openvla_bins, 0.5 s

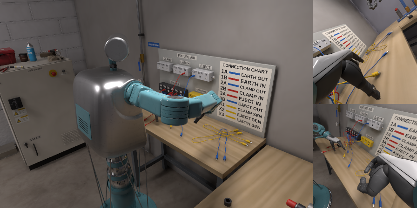R 209 87 1140, -33 77 55, 43 -39 81, 8, tips 17 30 106, 18 63 108, 7 44 74. L 56 98 1525, 46 85 26, -84 33 43, 72, tips 15 12 123, 15 -105 124, 7 -43 74. Base. Camera 790, -6 -91 -41

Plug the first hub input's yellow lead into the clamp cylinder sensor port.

128 128 128 128 128 128 21 128 128 128 128 128 128 128 128 128 135 128 118 133 134 126 191 128 128 128 128 128 128 128 128 128 128 128 128
